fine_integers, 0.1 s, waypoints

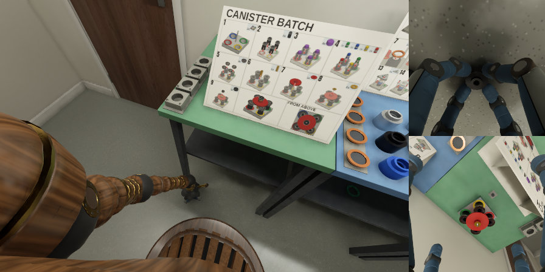R 748 -215 1206, 0 0 -100, 0 100 0, 195, tips 0 -110 179, 109 0 179, 0 109 179, -109 0 179. L 440 227 19, 0 0 -100, -25 -97 0, 32, tips 0 25 179, 26 0 179, 0 -27 179, -26 0 178. Base. Camera 104 22 1320, 54 18 -82, 31 -95 0
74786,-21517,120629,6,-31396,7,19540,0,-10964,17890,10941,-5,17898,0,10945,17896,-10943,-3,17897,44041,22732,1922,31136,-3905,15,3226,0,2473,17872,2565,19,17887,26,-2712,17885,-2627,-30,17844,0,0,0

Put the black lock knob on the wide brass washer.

74738,-21457,120591,6,-31405,8,19540,0,-10955,17894,10935,-12,17901,0,10935,17901,-10935,-12,17901,44040,22711,1904,31129,-3901,17,3499,0,2573,17872,2665,19,17887,27,-2812,17885,-2727,-30,17844,-12,-33,3
